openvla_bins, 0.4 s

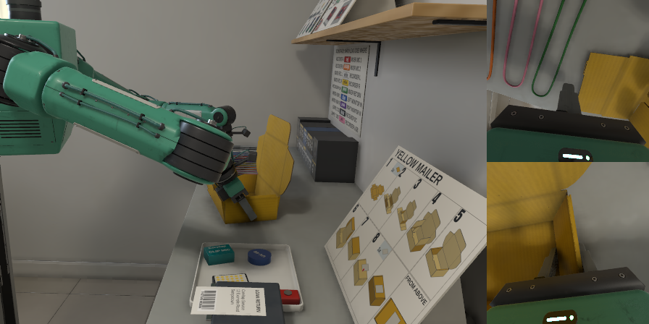R 18 143 1166, 49 80 35, 25 25 -93, 39. L -76 37 1522, -3 97 26, 24 26 -94, 0. Base. Camera 457, 3 -97 -25

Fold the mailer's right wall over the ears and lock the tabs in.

128 132 129 128 128 128 76 128 128 128 128 128 128 4 128 128 128
